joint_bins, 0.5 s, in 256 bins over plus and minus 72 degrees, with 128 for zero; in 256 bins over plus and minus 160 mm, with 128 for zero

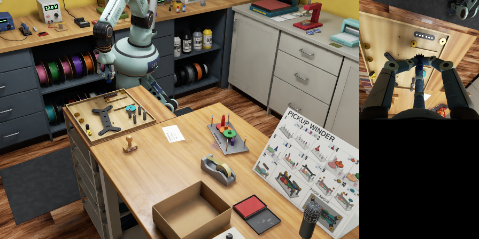R joints 77 38 79 11 62 -126, 117 -568 951, 0 1 -100, 73 68 1, 8, tips 0 -11 145, 12 7 146, -9 6 145. Torso joints 233. Base. Camera 1229 -1880 1824, -38 73 -56, 88 47 1

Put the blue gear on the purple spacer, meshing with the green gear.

128 128 128 128 128 128 0 128 128 128 128 128 128 128 128 128 128 145 159 128
